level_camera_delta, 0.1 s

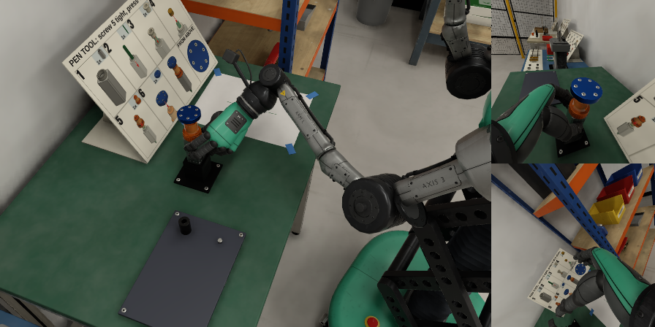R 166 394 874, -93 29 -22, -15 24 96, 96, tips 15 -12 123, 21 106 124, 4 106 125, -13 107 122, -28 104 102. L -109 728 648, -65 74 19, 34 6 94, 29, tips 15 -25 124, 23 -68 125, 6 -69 125, -10 -43 56, -22 -42 51. Base. Camera 841, 0 78 63, 100 0 0

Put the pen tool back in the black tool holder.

R500500500t500500500 L502505497504500502485t503478493i499512497m500510496r500501500l500500500 B500500500
